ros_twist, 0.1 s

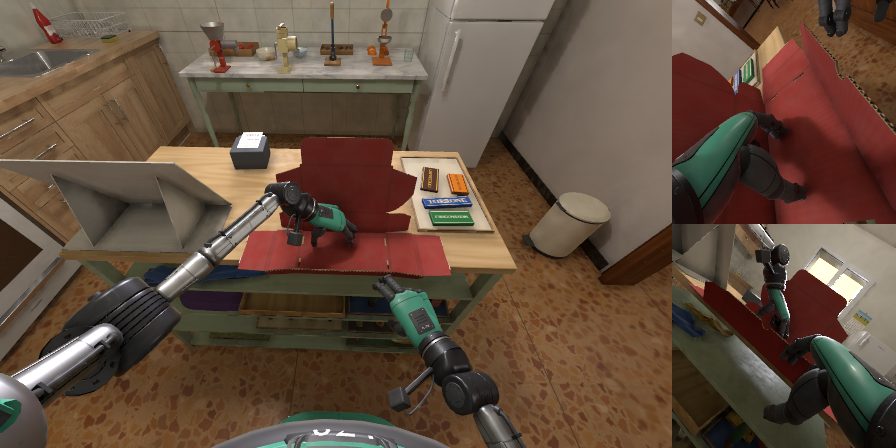R 359 -98 851, 54 24 -80, 73 33 59, 71, tips 15 4 125, 24 90 126, 7 90 125, -10 40 66, -21 39 59. L 545 31 838, 14 2 -99, -17 99 0, 80, tips 15 1 125, 24 -94 126, 7 -94 125, -10 -41 66, -22 -39 60. Base. Head 2 45. Camera 100 2 1394, 68 3 -74, 4 -100 0

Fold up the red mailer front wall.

right_twist: {linear: {x: 0.055, y: 0.070, z: -0.033}, angular: {x: 0.01, y: -0.04, z: -0.05}}
right_gripper: {position: 0.075}
right_thumb: {thumb_x: 0.000, thumb_y: 0.000, thumb_z: 0.000}
right_index: {index_x: 0.000, index_y: 0.000, index_z: 0.000}
right_middle: {middle_x: 0.000, middle_y: 0.000, middle_z: 0.000}
right_ring: {ring_x: 0.000, ring_y: 0.000, ring_z: 0.000}
right_little: {little_x: 0.000, little_y: 0.000, little_z: 0.000}
left_twist: {linear: {x: 0.005, y: -0.002, z: -0.021}, angular: {x: 0.00, y: 0.00, z: 0.00}}
left_gripper: {position: 0.080}
left_thumb: {thumb_x: 0.000, thumb_y: 0.000, thumb_z: 0.000}
left_index: {index_x: 0.000, index_y: 0.000, index_z: 0.000}
left_middle: {middle_x: 0.000, middle_y: 0.000, middle_z: 0.000}
left_ring: {ring_x: 0.000, ring_y: 0.000, ring_z: 0.000}
left_little: {little_x: 0.000, little_y: 0.000, little_z: 0.000}
cmd_vel: {linear: {x: 0.000, y: 0.000}, angular: {z: 0.00}}
head: {pan: 0.00, tilt: 0.00}
